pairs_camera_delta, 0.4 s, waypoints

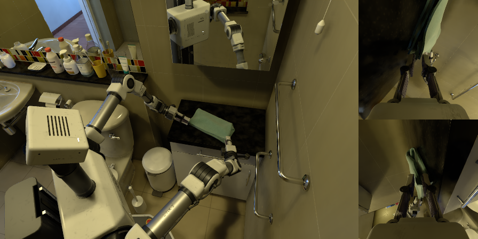R 280 121 1265, 7 -53 85, -9 84 53, 17. L 48 9 1386, 90 44 3, 39 -74 -55, 17. Camera 1866, -8 -67 -73

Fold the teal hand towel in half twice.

R: position x=+3 y=+20 z=-29 rotation rx=-0.3 ry=-0.3 rz=-0.1 grip=+8 | L: position x=-32 y=-5 z=-2 rotation rx=+0.8 ry=-1.3 rz=-1.0 grip=+8
